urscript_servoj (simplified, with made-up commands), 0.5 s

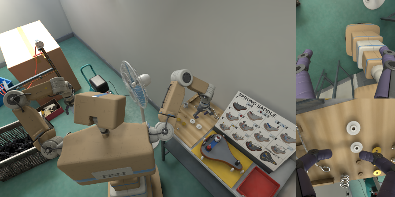R joints 126 23 116 102 43 24 35, 252 -596 108, -1 0 -100, -31 95 0, 46, tips 0 -32 131, 0 31 131. L joints 134 34 -105 117 -84 36 -100, 331 238 264, 0 0 -100, 0 -100 0, 126, tips 0 75 146, 0 -74 147. Torso joints 497. Base. Camera -414 -197 1203, 63 -3 -77, -13 -99 -7
right: servoj([2.2054, 0.4004, 2.0311, 1.7769, 0.7578, 0.4161, 0.6130])
right: rq_move(161)
right: set_thumb([0.000, -0.032, 0.131])
right: set_index([0.000, 0.031, 0.131])
left: servoj([2.3371, 0.5918, -1.8246, 2.0398, -1.4584, 0.6211, -1.7387])
left: rq_move(0)
left: set_thumb([0.000, 0.075, 0.146])
left: set_index([0.000, -0.074, 0.147])
set_torso([0.497])
set_base([0.000, 0.000, 0.0000])

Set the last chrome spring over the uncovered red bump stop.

right: servoj([2.0916, 0.3158, 2.3397, 1.4255, 0.6804, 0.5860, 1.2051])
right: rq_move(162)
right: set_thumb([0.000, -0.031, 0.131])
left: servoj([2.3387, 0.5924, -1.8234, 2.0409, -1.4590, 0.6233, -1.7377])
